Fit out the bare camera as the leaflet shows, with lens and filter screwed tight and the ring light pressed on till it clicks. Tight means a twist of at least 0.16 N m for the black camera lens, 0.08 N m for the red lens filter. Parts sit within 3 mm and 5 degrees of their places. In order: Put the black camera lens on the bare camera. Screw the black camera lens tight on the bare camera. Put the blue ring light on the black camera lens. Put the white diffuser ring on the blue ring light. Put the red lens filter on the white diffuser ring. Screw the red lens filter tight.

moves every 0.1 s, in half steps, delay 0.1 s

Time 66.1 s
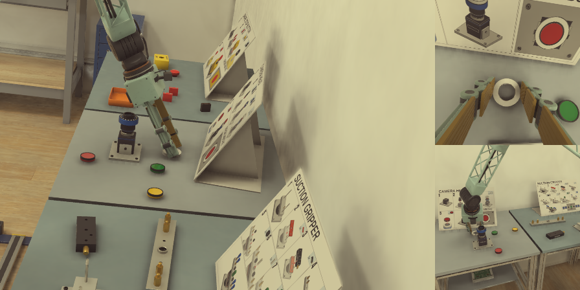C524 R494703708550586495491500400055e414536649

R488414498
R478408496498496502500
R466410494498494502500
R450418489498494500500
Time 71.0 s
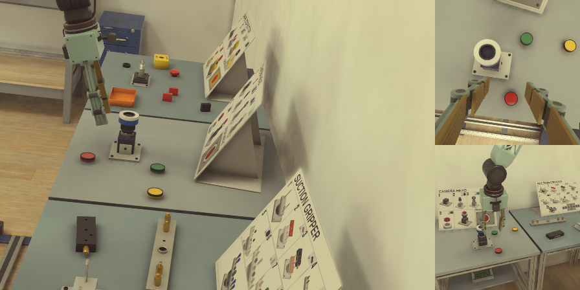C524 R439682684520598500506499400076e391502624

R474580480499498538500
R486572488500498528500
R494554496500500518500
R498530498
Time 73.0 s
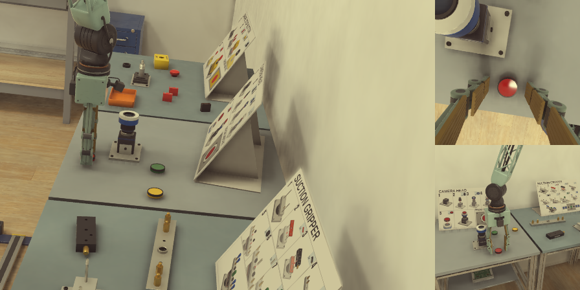C524 R435706681500600500506500400070e406517634

R500500500500500500460
R500500500500500500460
R500500500500500500490
R500496500500500500490
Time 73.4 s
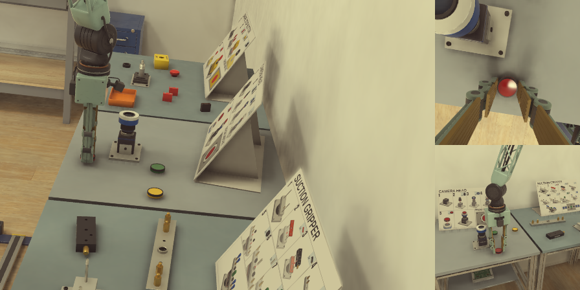C524 R435706681500600500507500400041e406517634

R500474500500500500490
R502446502
R506416504500502500500
R514402510
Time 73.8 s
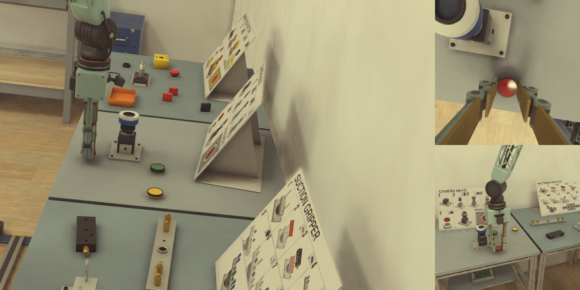C524 R435698681500600501506501400041e403510628

R524396518498504502500
R538402529498504502500
R555420543498504502500
R569440555498504500500
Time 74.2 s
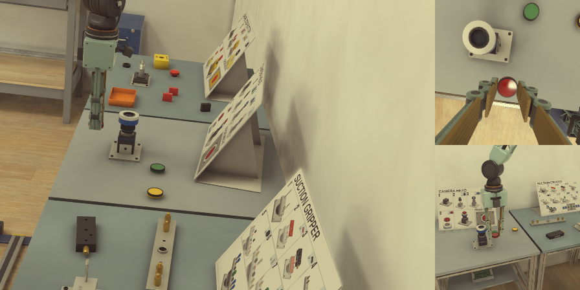C524 R441677686500600501504501400041e400503620

R577460563498504500500
R573476559
R557502545502502498500
R536520529
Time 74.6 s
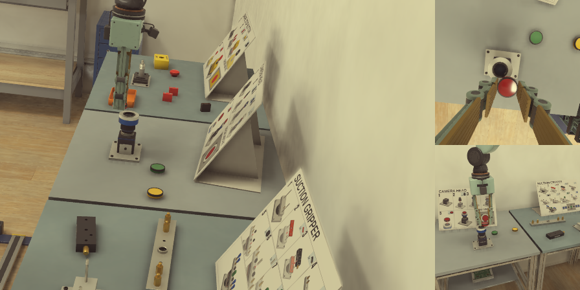C524 R457668698498600498502498400041e407510625

R518520514
hold
hold
hold
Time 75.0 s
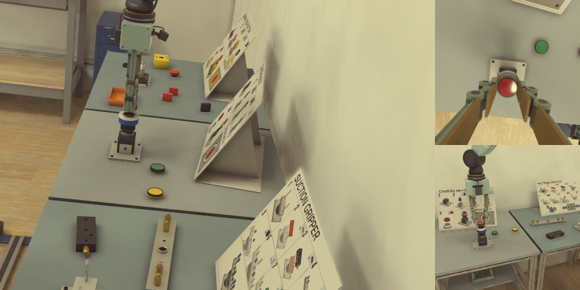C524 R460671701500600500501500400041e409511626

hold
R500506502
R500510502
R500512500
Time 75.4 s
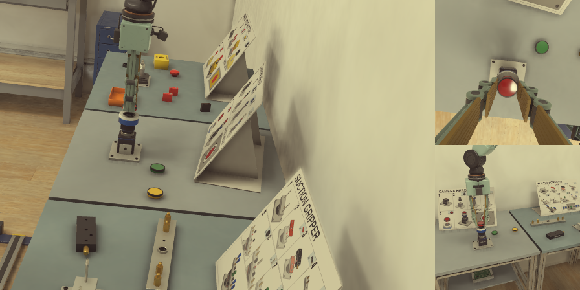C524 R460673701500600500501500400041e409512627

R500510500
R500510500
R500510500
R500506500
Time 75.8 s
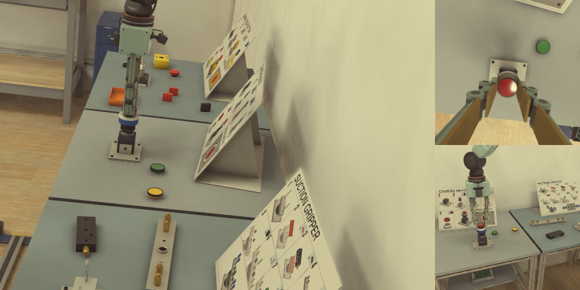C524 R460675701500600500501500400041e409513628

R500506500
hold
hold
R500506500500534500500
R500506500500568500500
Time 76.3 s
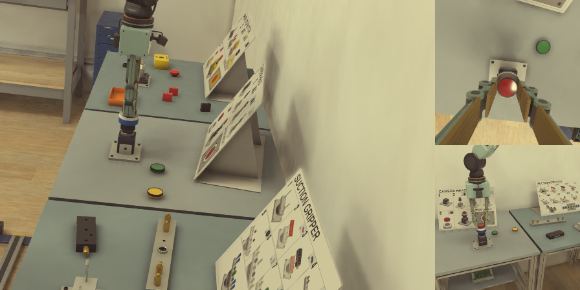C524 R460675701500600500498500400041e410513628

R500506502502582500500
R500506502502582500500
R500506502500584500500
R500506502500584500500
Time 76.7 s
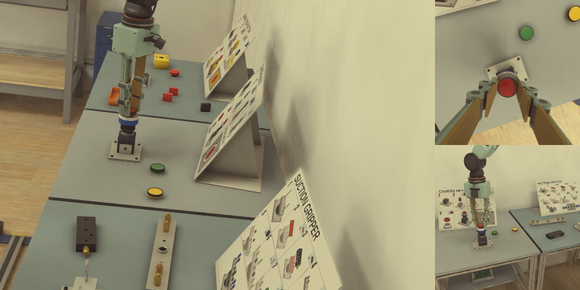C524 R460675701500600500435500424041e410513628

R500506502500582500500
R500506502502582500500
R500506502500582500500
R500506502500582500500
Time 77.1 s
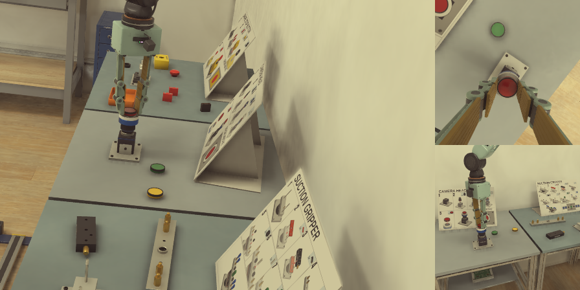C524 R460675701500600500405500468041e410513628

R500504502500582500500
R500504502502584498500
R500504502500584500500
R500504502500582500500
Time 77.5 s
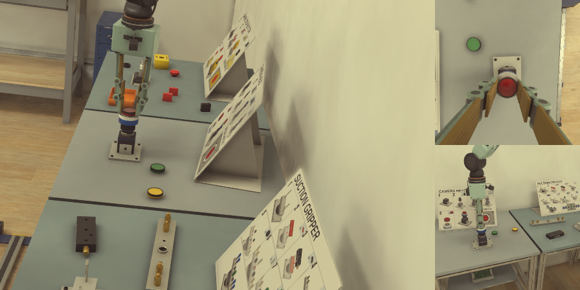C524 R460675701500600500404500529041e410513628

R502504502500582500500
R500504502500582498500
R502504502500582500500
R500504502500582500500
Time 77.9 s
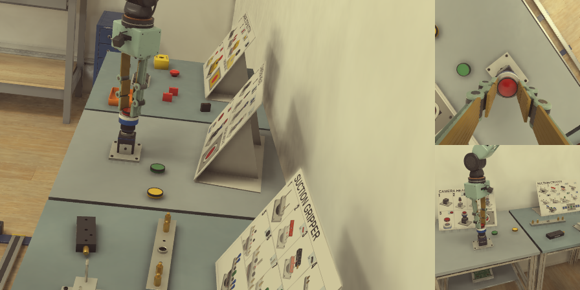C524 R460675701500600500439500579041e410513628

R502504502500584498500
R500504502500584498500
R502504502500582500500
R502504502500582500500
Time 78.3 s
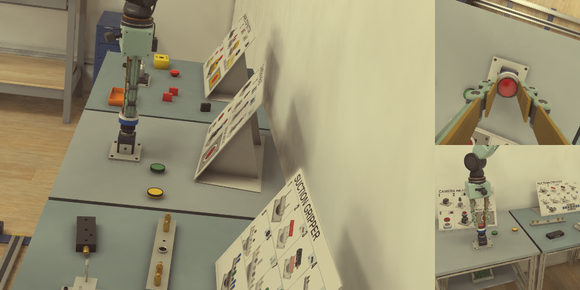C524 R460675701500600500504500600041e409513628

R502504502500582500500
R502504502500582500500
R502504500500584500500
R502504500500584500500
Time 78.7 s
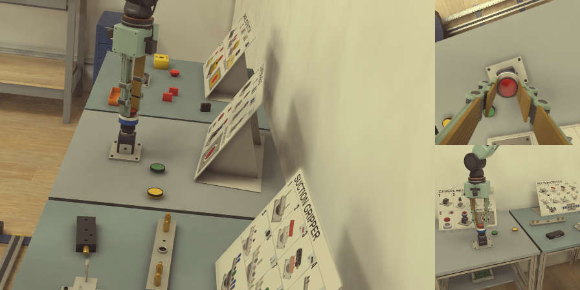C524 R460675701500600500555500584041e410513628

R502504500500582500500
R500504500500582500500
R500504500500582500500
R500504500500582500500
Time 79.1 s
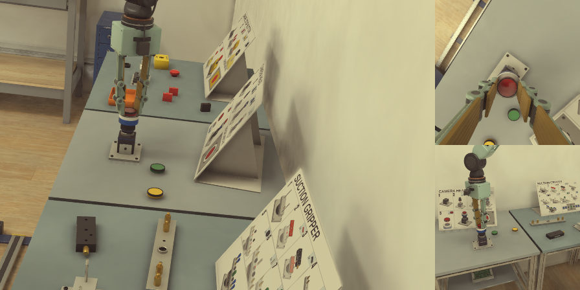C524 R460675701500600500596500529041e409513628

R502504500500584500500
R502504500500582500500
R500502500500564500500
R500500500500532500500
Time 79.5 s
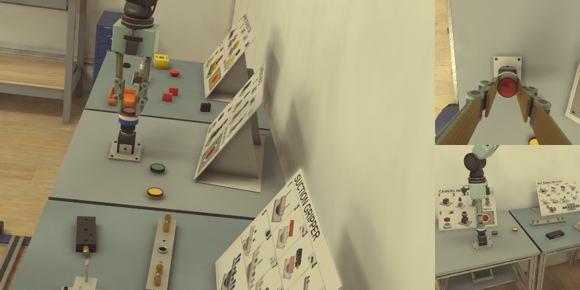C524 R460675701500600500597500477041e409513628

hold
hold
R500500500500500500511
hold
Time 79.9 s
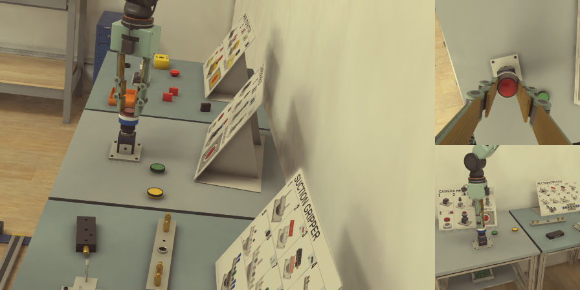C524 R460675701500600500595500470041e409513628

hold
hold
hold
hold
R500502500500494500500
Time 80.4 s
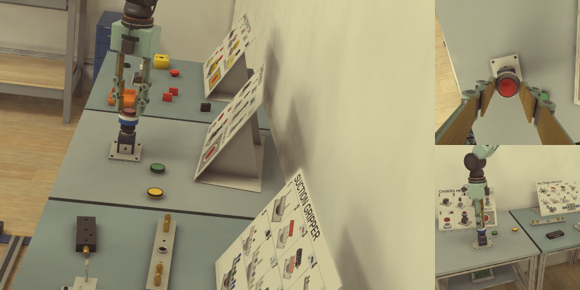C524 R460675701500600500595500470053e409513628

R500502500500466500500
R500502500500436500500
R500500500500422500500
R500500500500420500500
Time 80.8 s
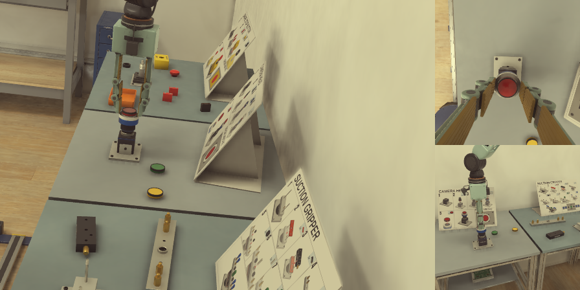C524 R460675701500600500600500509053e410513628

R500500500500422500500
R500500500500420500500
R500500500500418500500
R500500500500418500500
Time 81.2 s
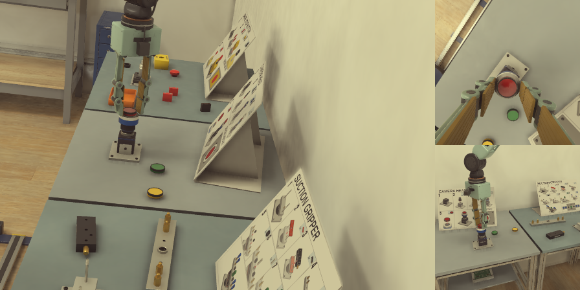C524 R460675701500600500576500565053e410513628

R500500500500418500500
R500500500500418500500
R500500500500418500500
R500500500500418500500
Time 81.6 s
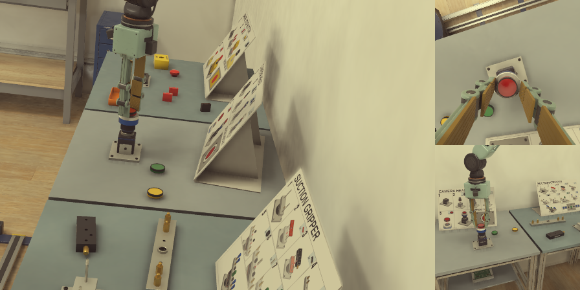C524 R460675701500600500524500597053e410513628

R500500500500418500500
R500500500500418500500
R500500500500418500500
R500500500500420500500
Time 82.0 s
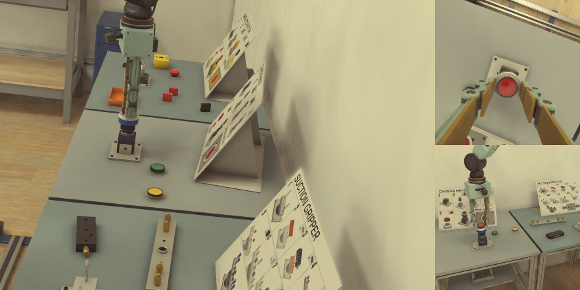C524 R460675701500600500455500590053e410513628

R500500500500420500500
R500500500500420500500
R500500500500420500500
R500500500500420500500
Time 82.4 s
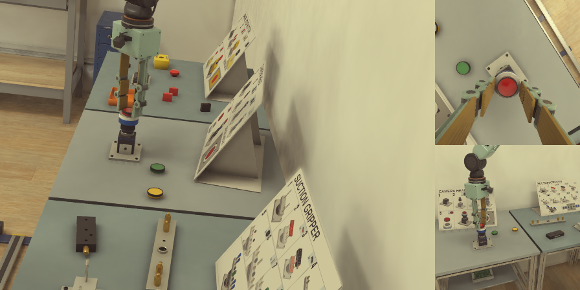C524 R460675701500600500412500548053e410513628

R500500500500422500500
R500500500500422498500
R500500500500422498500
R500500500500420500500
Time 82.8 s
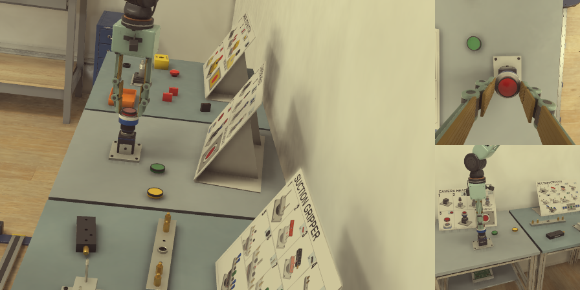C524 R460675701500600500400500498053e409513628

R500500500500420500500
R500500500500422500500
R500500500500422500500
R500502500500420500500
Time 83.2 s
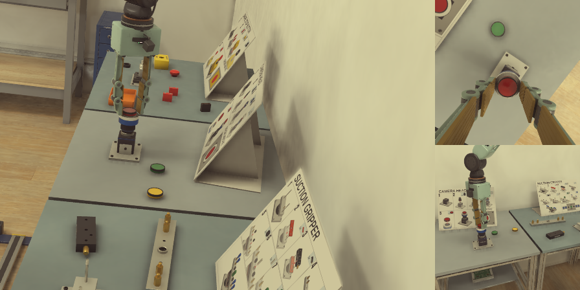C524 R460676701500600500424500435053e410513628

R500500500500420500500
R500500500500422500500
R500500500500422500500
R500500500500420500500
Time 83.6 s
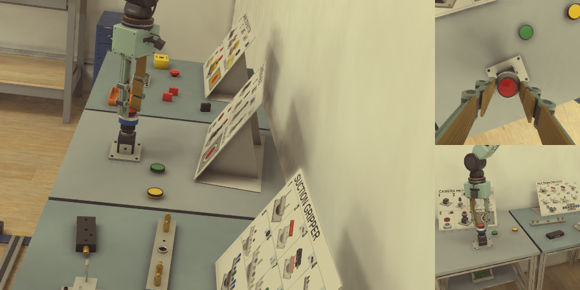C524 R460676701500600500466500406053e410513628

R500500500500420500500
R500500500500422500500
R500500500500422500500
R500500500500420500500
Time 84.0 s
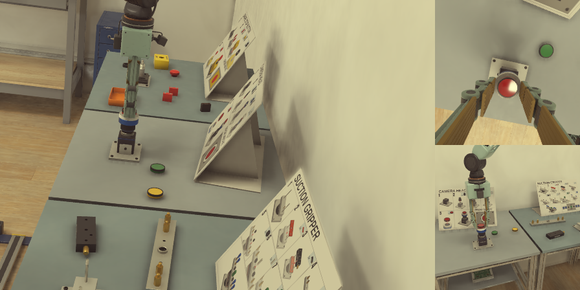C524 R460675701500600500526500403053e410513628

R500500500500422500500
R500500500500442500500
R500500500500474500500
hold
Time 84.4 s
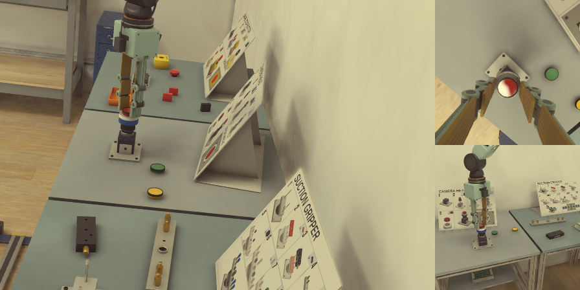C524 R460675701500600500563500423053e410513628

hold
R500500500500502500460
R500500500500500500460
R500500500500500500460
hold
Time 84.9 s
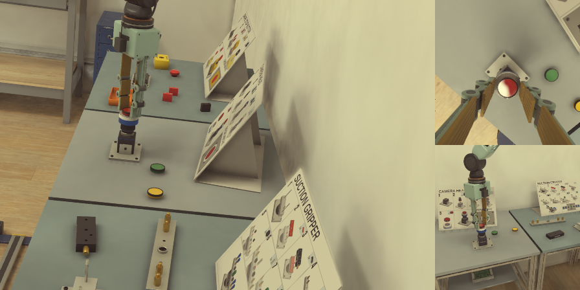C524 R460676701500600500563500422053e410513628

hold
hold
hold
R500500500500500500460
R500500500500500500490
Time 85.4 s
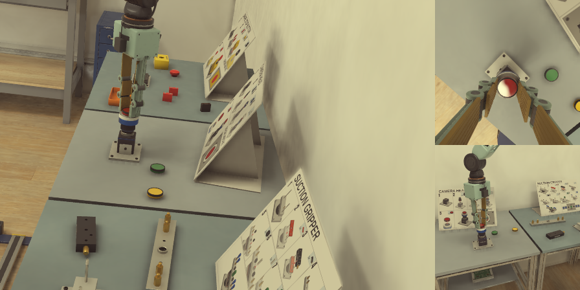C524 R460676701500600500563500422041e410513628

R500500500500520500490
R500500500500554500490
R500500500500574500500
R500500500500580500500
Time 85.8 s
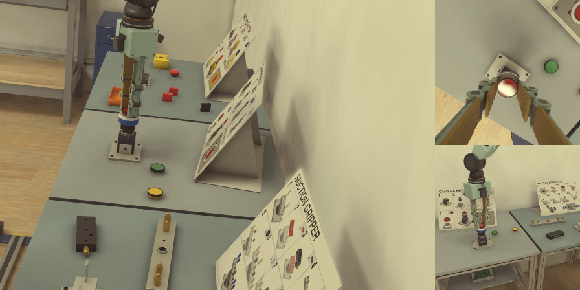C524 R460676701500600500533500406041e410513628

R500500500500580500500
R500500502500578500500
R500500502500578500500
R500500502500578500500
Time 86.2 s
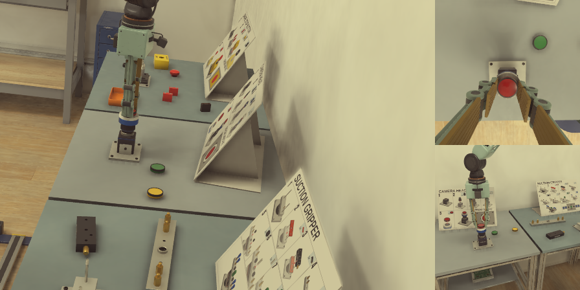C524 R460676701500600500467500406041e410513628

R500500500500580500500
R500500502500580500500
R500500502500580500500
R500500502500578500500
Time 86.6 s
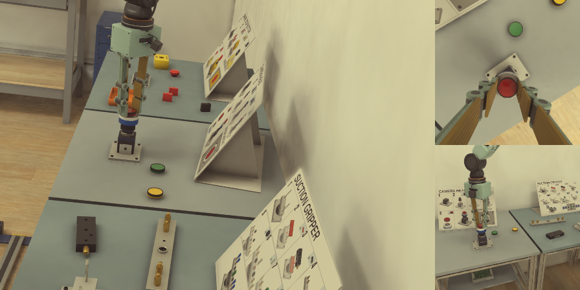C524 R460676701500600500424500435041e410513628

R500498502500578500500
R500498502500580500500
R500498502500580500500
R500498502500578500500
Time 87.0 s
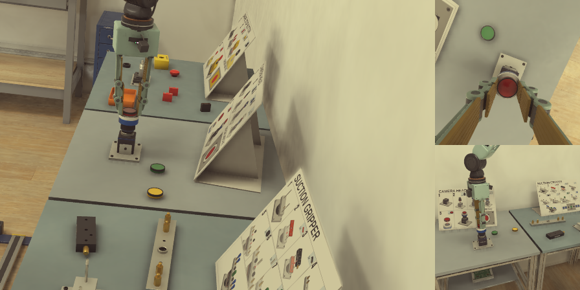C524 R460676701500600500401500490041e410513628

R500498502500578500500
R500498502500580500500
R500498502500580500500
R500498502500580500500
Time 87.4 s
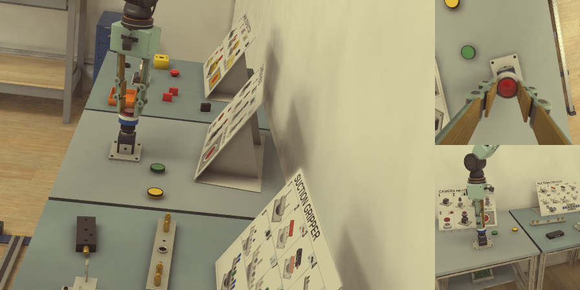C524 R460676701500600500412500548041e409513628

R500498502500578500500
R500498502500578500500
R500498502500580500500
R500498502502582500500
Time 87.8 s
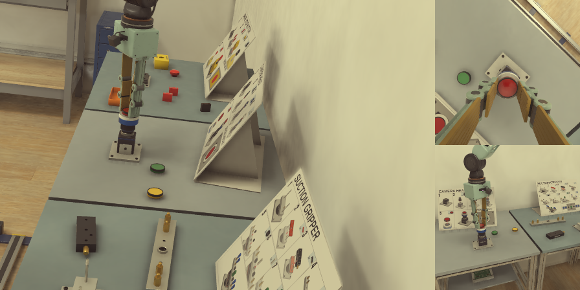C524 R460676701500600499455501589041e410513628

R500498502502582500500
R502498502500582500500
R500498502500582500500
R500498500502582500500
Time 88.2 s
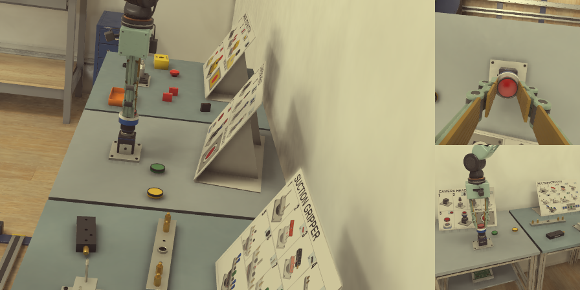C524 R460676701500600500516500599041e410513628

R500498500502582500500
R500498500500582500500
R500498502500582500500
R500498500500582500500
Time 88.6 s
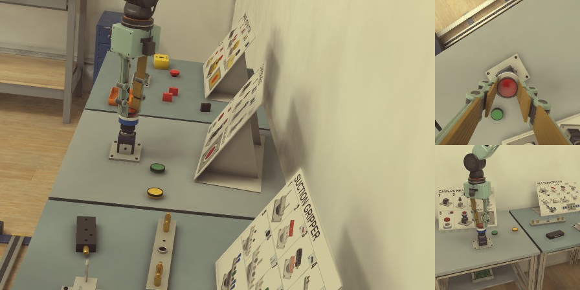C524 R460676701500600500576501565041e410513628

R500498500502582500500
R500498500500580500500
R500498500500580500500
R500498500500580498500
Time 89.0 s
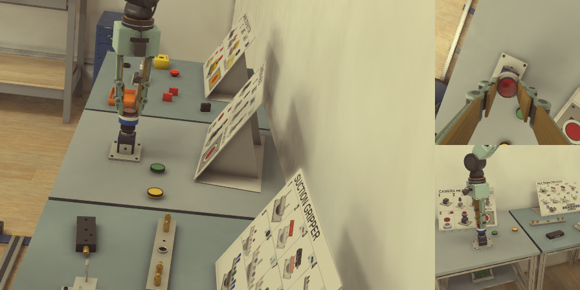C524 R460676701500600500599500517041e410513628

R500498500500580500500
R500498500500568500500
R500498500500538498500
R500498500500512500500
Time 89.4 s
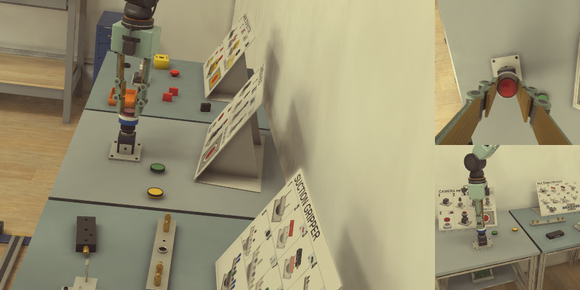C524 R460676701500600500595500470041e410513628

hold
hold
R500498500500500500511
hold
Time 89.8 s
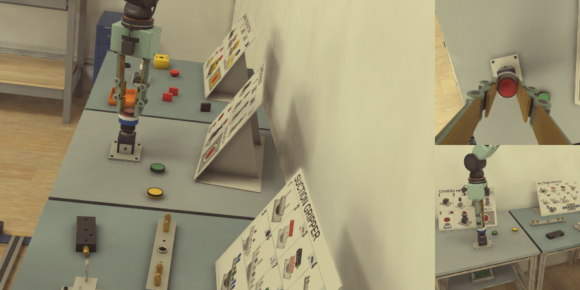C524 R460676701500600500595500469041e410513628

hold
hold
R500500500500488500500
R500500500500458500500
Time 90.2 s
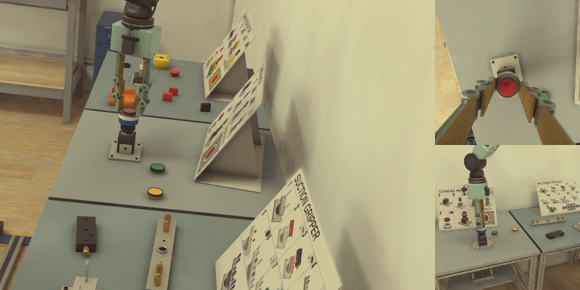C524 R460675701500600500596500472053e410513628

R500500500500430500500
R500502500500418500500
R500500500500418500500
R500500500500418500500
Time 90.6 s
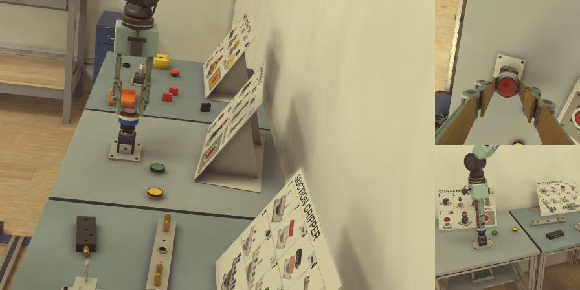C524 R460675701500600500593500536053e410513628

R500500500500418500500
R500500500500418500500
R500500500500418500500
R500500500500418500500
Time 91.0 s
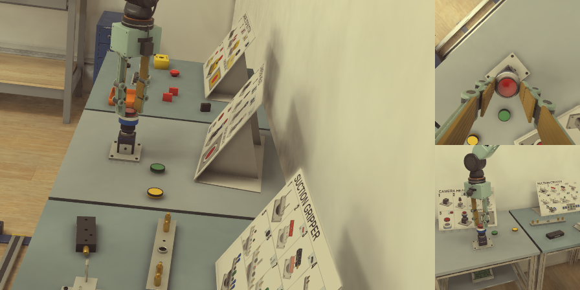C524 R460675701500600500561500579053e410513628

R500500500500418500500
R500500500500418500500
R500500500500418500500
R500500500500418500500
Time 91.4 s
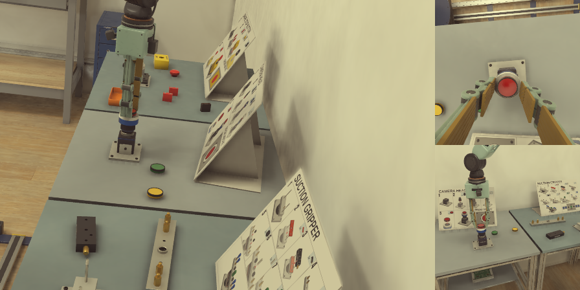C524 R460676701500600500495500600053e410513628

R500500500500418500500
R500500500500418500500
R500500500500418500500
R500500500500418500500
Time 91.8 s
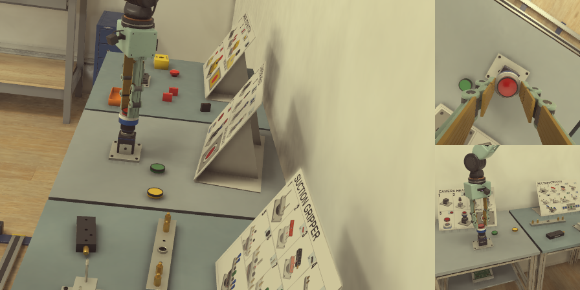C524 R460676701500600500444500583053e410513628

R500500500500418500500
R500500500500418500500
R500500500500418500500
R500500500500418500500
